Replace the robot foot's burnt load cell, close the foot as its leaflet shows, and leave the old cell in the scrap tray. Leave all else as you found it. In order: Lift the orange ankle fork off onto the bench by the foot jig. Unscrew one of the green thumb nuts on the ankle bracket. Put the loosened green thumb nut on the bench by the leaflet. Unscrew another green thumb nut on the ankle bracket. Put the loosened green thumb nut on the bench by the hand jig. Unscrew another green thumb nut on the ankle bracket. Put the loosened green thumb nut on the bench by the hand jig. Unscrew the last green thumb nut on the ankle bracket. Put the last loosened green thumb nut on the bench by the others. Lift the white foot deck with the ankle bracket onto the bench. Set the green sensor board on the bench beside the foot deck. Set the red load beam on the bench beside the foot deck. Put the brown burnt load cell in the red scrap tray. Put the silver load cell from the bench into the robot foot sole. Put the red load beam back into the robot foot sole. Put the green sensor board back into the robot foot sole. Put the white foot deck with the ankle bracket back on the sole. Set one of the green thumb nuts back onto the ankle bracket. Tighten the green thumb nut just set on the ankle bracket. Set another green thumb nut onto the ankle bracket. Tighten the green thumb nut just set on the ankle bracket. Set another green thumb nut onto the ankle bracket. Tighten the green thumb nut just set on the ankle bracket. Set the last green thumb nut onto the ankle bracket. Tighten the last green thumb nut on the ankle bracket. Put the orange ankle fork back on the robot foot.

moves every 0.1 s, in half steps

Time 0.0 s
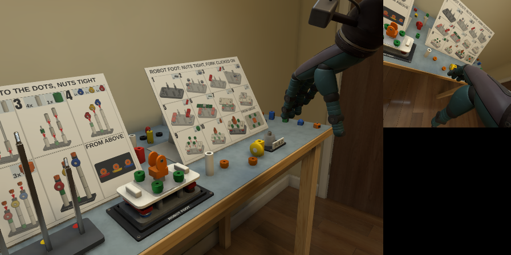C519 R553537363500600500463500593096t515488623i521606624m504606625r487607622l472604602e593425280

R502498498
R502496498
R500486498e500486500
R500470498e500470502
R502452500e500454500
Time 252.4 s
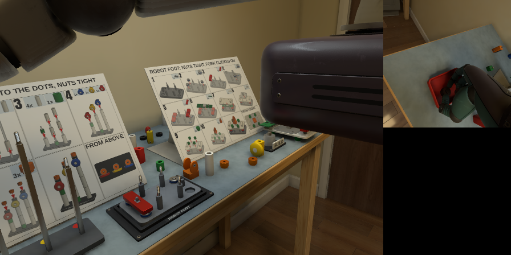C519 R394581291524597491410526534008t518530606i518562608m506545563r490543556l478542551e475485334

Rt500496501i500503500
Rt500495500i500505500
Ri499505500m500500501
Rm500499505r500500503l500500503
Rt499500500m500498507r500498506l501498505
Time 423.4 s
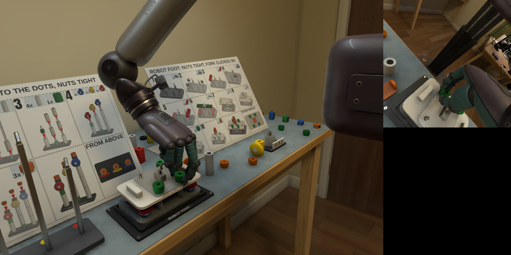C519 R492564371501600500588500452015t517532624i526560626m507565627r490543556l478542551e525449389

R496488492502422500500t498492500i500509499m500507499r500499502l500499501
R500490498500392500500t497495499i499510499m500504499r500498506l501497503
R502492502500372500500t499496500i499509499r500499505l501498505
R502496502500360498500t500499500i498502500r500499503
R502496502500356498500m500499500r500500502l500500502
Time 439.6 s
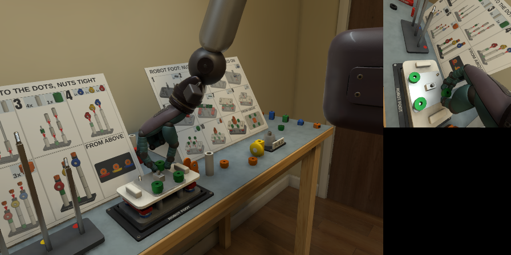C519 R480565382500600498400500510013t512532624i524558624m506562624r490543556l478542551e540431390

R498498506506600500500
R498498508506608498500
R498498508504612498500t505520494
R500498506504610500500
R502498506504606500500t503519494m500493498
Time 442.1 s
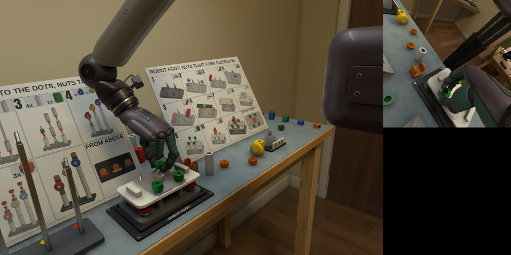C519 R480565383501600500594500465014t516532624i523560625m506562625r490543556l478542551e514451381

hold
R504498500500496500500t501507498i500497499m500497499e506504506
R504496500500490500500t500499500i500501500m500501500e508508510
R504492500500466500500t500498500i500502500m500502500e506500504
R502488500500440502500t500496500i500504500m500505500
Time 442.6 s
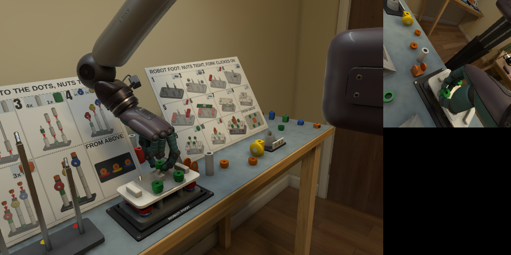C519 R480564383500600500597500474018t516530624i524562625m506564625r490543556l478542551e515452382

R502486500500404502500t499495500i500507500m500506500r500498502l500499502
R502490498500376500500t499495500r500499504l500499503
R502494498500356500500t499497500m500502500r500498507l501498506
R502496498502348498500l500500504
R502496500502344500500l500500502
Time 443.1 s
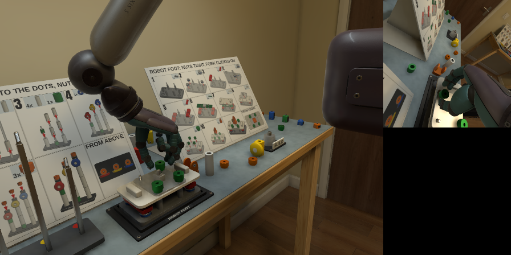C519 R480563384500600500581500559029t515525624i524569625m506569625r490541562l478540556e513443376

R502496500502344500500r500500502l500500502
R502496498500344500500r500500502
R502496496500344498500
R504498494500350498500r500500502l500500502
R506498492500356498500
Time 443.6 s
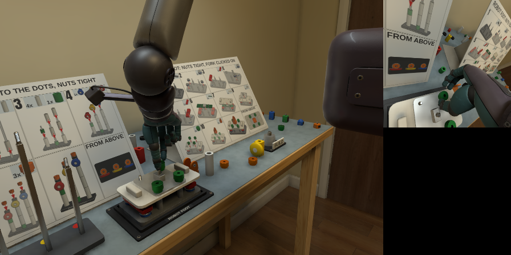C519 R480563384500600501486499599029t515524624i524569625m506569625r490541565l478540558e516431372

R506498492498362500500r500499501e562476541
R508498494498364500500e581488565
R508500496498364500500l501499501e605502587
R506500496498362500500e627516601
R506500496498358502500
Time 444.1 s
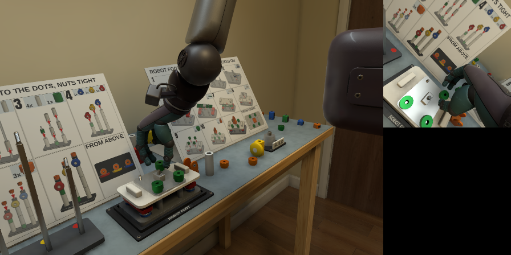C519 R479563382501600500411501546029t515525624i524569625m506569625r490540566l479539560e532428383

R508498498498354502500
R510498504500350502500
R512496512502350502500e689658608
R510496518502352504500e645678582
R508494518500350504500e573666551
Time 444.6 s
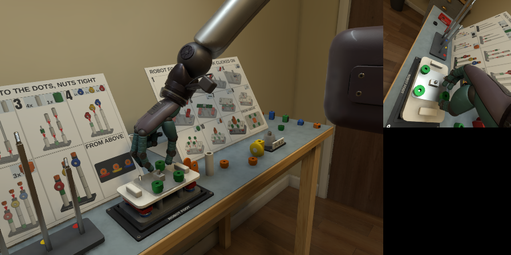C519 R480563382501600501416502446029t515525624i524569625m506569625r490540566l479539560e565450405

R506494512498348502500
R504496506498346500500
R502496502498346500500
R502500500496344498500
R502502498496348498500e368538469
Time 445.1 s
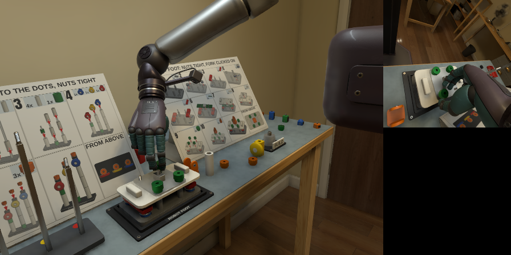C519 R481563383499600501508502400029t515525624i524569625m506569625r490540566l479539560e556469407

R500504498498362496500
R502506498498384496500
R502508498500422496500m501502501
hold
hold
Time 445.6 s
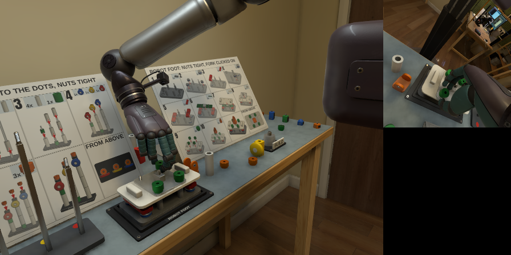C519 R480564383500600500565500424029t515525624i524569625m507569625r490540566l479539560e538472401

R502498500500496500500
hold
Rt500501500m500499500
Rt500505500i500496500m500495500
hold
Rt500505500i500496500m500495500
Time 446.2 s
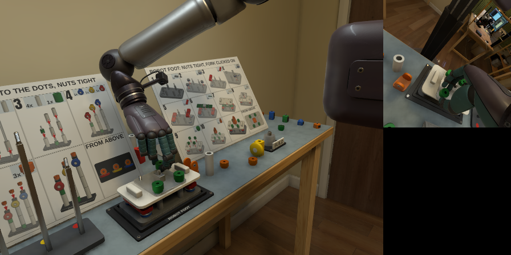C519 R480564383500600500566500425021t515529624i524565625m507565625r490540566l479539560e537472401

Rt500504500i500496500m500496500
Rt500501500i500498500m500499500
Rt501513496i499495498m499494497r500501499l500500498
Rt503525490i498490496m499488494r500500497l500500497
Rt504532486i498486495m499485493l501500497
R504498498500514500500t503530486m499485493r500500497l501500497
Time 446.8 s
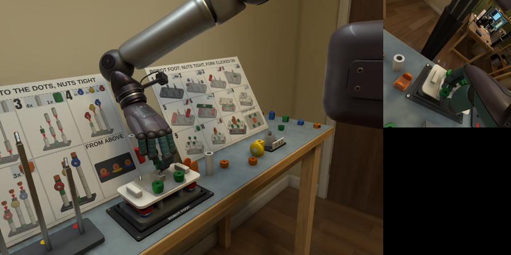C519 R480564383500600500566500425014t516533623i523562624m506562625r491540564l479539557e537472401

R506498498500534500500t503530486i498486495m499484493r500500497
R508498500500568500500l500500497
R508498498500600500500t503529487r499500497
R506498498500626502500t504527489i498489496m500487494l500500498e612494535
R506498496500640502500t504524491i498491497m500488495r500501497l500501498
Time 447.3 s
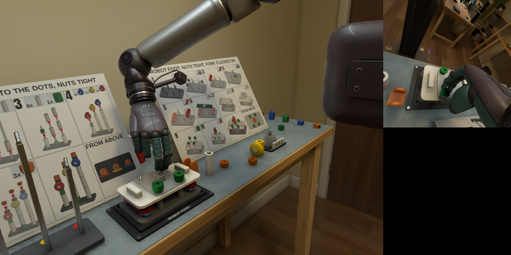C519 R481564383500600501524501403013t513533623i524560624m505561624r490540560l479539554e548471405

R504498496498646502500t504521492i498492498m501490496
R504498494498648502500t504519493i498493498m501491496r500501498e616460515
R502498494498650502500t504517494i499494498m501492497r499501498l500501499
R502500494498650502500t504516495i499495498m500493497
R500500492498650502500t504515495i499496498r500501499l500501499
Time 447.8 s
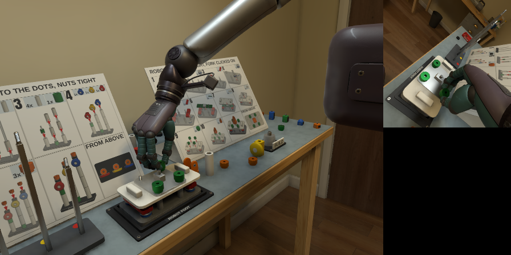C519 R481564383501600501430501429014t513532624i524560624m506561625r490541557l478541552e569461407

R500500490498648502500t504516495r500502499l500501499
R498500492498648502500t505520494i499495499m500492497
R498498496500648502500t507525491i499493498m499489496e301362384
R500496500502646502500t509530488i499492498m499487495
R502496504506642500500t508528489i499493497
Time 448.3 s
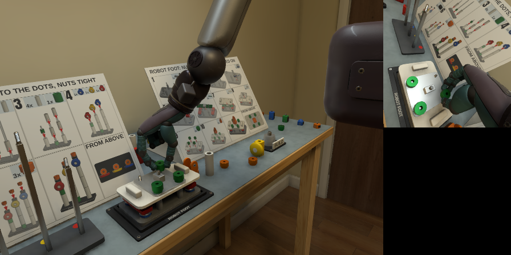C519 R480564382500600497403501522013t510531624i523557624m505561624r490543556l478542551e542432392

R502498504506638498500t507525491i499494498m500489496
R502498504506634498500t506522492i498495498m500490496
R500498504504632498500t506520493m501491496
R500498504504630500500t506517495i499496499m501492497e419508417
R500498504504630500500t505515496i499497499m500493497
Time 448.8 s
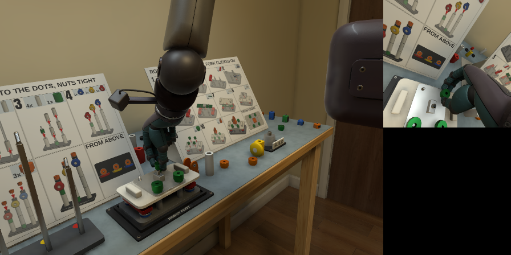C519 R480564383499600499460500591013t511531624i523558624m506561625r490543556l478542551e516428370

R502498502502634498500e458532476
R502498502500640498500t504515496i499498499m500494498
R504500500498644498500t504515496m500495498
R506498500498648498500t504516495m500494498
R506498500498648500500
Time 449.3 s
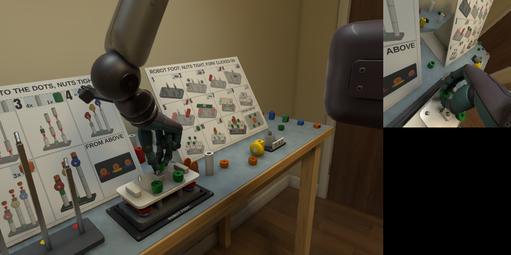C519 R480564383499600501552500586014t511531624i523559624m506561625r490543556l478542551e510436369

R506498500498648500500t505518495i500496499m500493497
R506500500498648500500t505519494i499495498m500492496
R506500500498648500500t504520494i499494498m500491496
R504500498498636498500t504518494
R504498496498620498500t504519494e533546554
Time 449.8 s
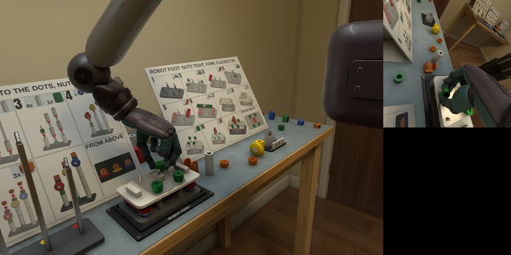C519 R480564383500600501600500501013t511532624i523559624m506561625r490543556l478542551e512447378

R502498494498586500500
Re524524532
Rt503518494
hold
R502498498500502500500t502517495i499494498
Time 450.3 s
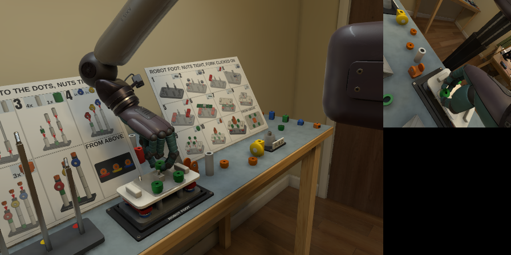C519 R480564383500600500593500465013t512532624i523559624m506561625r490543556l478542551e516452384

hold
hold
R502498498500496500500t501510497i499496499m500495498
R502496498500488500500t500502500i500499500m500499500
R502490498500466500500t500498500i500502500m500502500
R502486498500438500500t500496500i500504500m500504500
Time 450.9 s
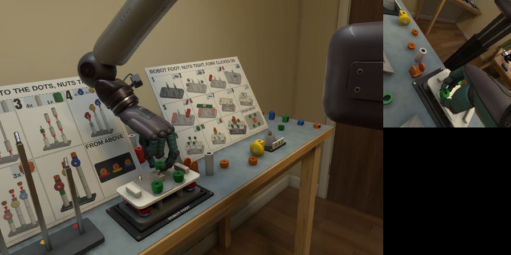C519 R480564383500600500595500470016t512530624i524560625m506562625r490543556l478542551e515451383

R502488498500402502500t500495500i500506500m500506500r500499501l500499501
R502492500500374500500t502495499i500507500r500499502
R502496500500356500500t502497500i500505501r500498506l501498505
R502496500500348500500t502499500r500499504l501499504
R502496500502344500500e498434458
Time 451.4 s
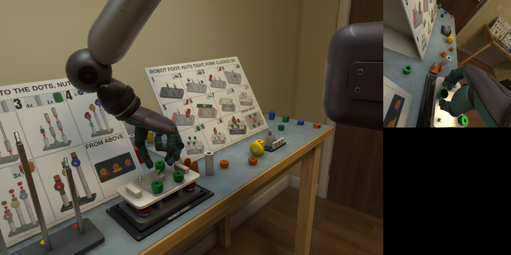C519 R480563383500600500587501550029t514525624i524569625m506568625r490541560l478540555e512443376

R502496500502344500500t501500500m501500500r500498503l501499503
R502496498502344500500r500498504
R502498498500346500500l501499503
R504498496500350500500r500500502l500500502
R506498494500356498500r500501501e544464520
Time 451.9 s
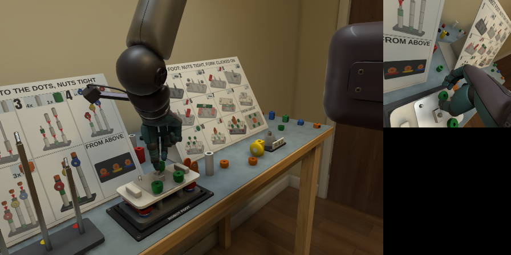C519 R480562384499600500497500600029t515525624i524569626m507568625r490539565l479538558e516430371

R508498494500360498500r500501501
R508500494500364500500r500501501
R508500494498364500500e603502587
R508500496498362502500
R508500496498358502500
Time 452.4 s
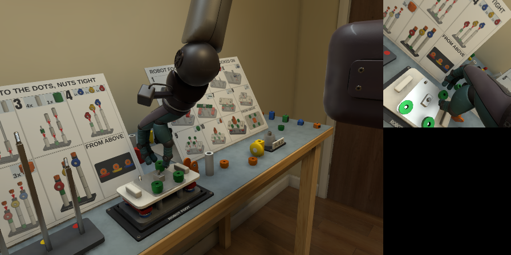C519 R479562382501600500416501555029t515525624i524569626m507568625r490540566l479539559e531428383

R508500498498356502500
R508498504500354502500
R510498512502354502500e699662612
R510496520504354504500e655682584
R508494520502352504500
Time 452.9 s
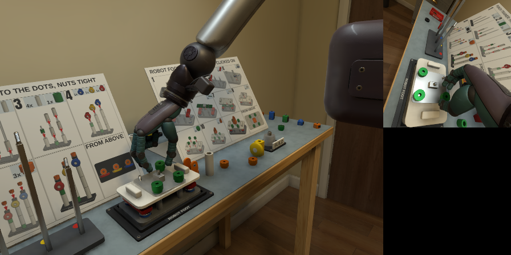C519 R480563381502600500410501457029t515525624i524568625m507568625r490540566l479539559e565449405

R506494514500348504500
R504496508498346502500
R502496504496344500500
R502500502496344498500
R500502500498346498500e364536468
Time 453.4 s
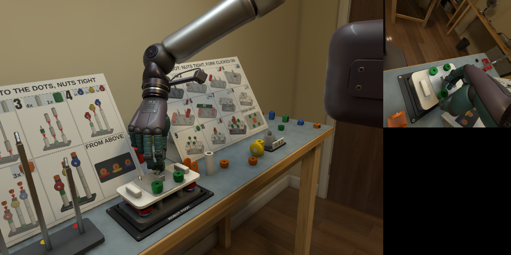C519 R481563383499600501495501400029t515525624i524568626m507568625r490540566l479539559e557470407

R502506498498360498500
R500506498498380498500
R502506498500420496500
R502502500500456496500
hold
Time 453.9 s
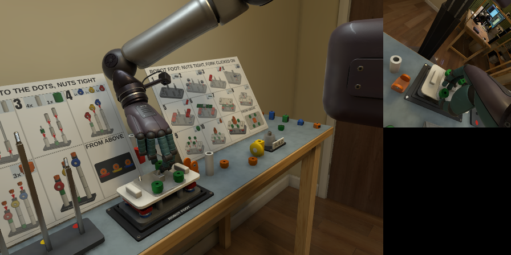C519 R480564383500600500564500423029t515525624i524568626m507568625r490540566l479539559e538472401

hold
R502500500
hold
Rt500504500i500494500m500495500
hold
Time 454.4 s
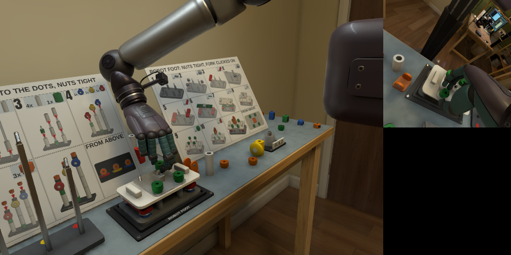C519 R480564383500600500566500425027t515525624i524568626m507567625r490540566l479539559e537472401

Rt500504500i500494500m500495500
Rt500504500i500496500m500496500
Ri500498500
Rt500504500m499500500
Rt501510497i499494498m499494497r500500499
Rt502522492i498488495m499488494r500500497l500501498
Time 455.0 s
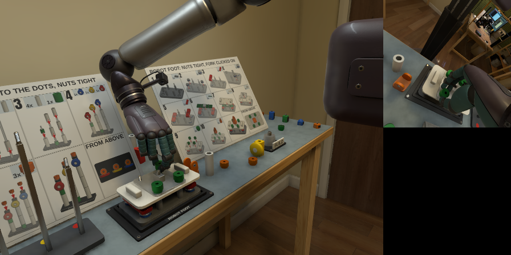C519 R480564383500600500566500425016t515531624i524561626m506563625r490540566l479539559e537472401

R504498500500512502500t503524491i498487495m500487494l501500497
R504498500500532502500t501515495i498492497m500491496r500500497l501501497
R506498500500564502500r500500497l501501498
R506498500500598500500t502514495i498493498m499492497r500500497l501500498e582506531
R506498500500624500500r500500497l500500498
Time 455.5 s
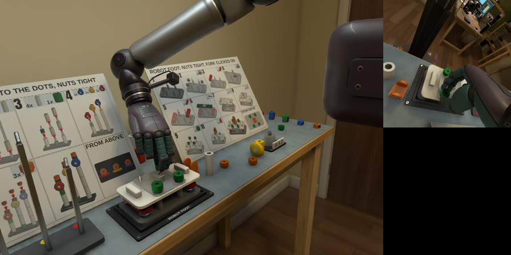C519 R481564383500600500542500409014t514532624i523559625m506562625r490540561l479540555e544472404

R504498498500638500500t502516495m499491497r500500497l500500498
R504498498498646500500t503518494i499491497m499490496l500500498
R502498496498648502500t503521492i499490496m500489495r500501497l500501498e624464517
R502498496498648502500t503520493
R500498496500648502500i498491497l500501499
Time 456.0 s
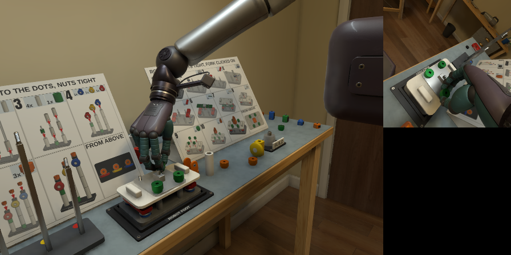C519 R481564383501600501447501415013t514532624i524558625m507562625r490541557l479540552e567467408

R500498494498646502500i498492497r499501499l500501499
R500500492498644502500
R500498494498642502500t503518494i498493498m499491497r499501499l500501499e341328412
R498498496500642502500t504518494i498494498r500502499
R500496502502642502500t506518494i499496499
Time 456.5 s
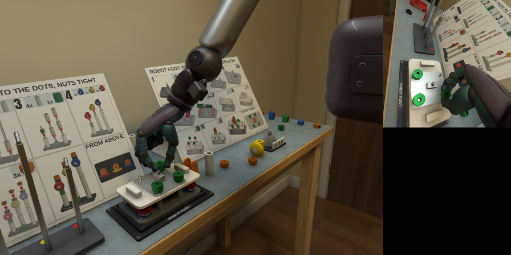C519 R480565381501600497400501498013t511531623i523557624m506561625r490542556l478542551e551437398

R500496504506640500500e319432366
R502496506506636498500
R502496504506632498500t507517495
R502498504506628498500t505516496i499496499m500492497
R502498504504624498500t504515495m500493497
